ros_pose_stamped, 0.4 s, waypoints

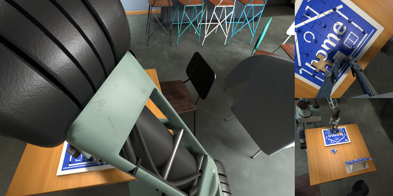R 236 305 44, 0 0 -100, -66 -75 1, 30. Base. Camera -3 123 663, 64 -10 -76, -16 -99 0
pose: {position: {x: 0.2363, y: 0.3047, z: 0.0439}, orientation: {x: 0.936, y: -0.353, z: -0.001, w: 0.003}}
gripper: {position: 0.0305}
base: {forward: 0.0000, left: 0.0000, turn_left: 0.000}

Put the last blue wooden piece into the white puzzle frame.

pose: {position: {x: 0.2362, y: 0.3044, z: 0.0496}, orientation: {x: 0.936, y: -0.352, z: -0.001, w: 0.002}}
gripper: {position: 0.0310}
base: {forward: 0.0000, left: 0.0003, turn_left: 0.000}
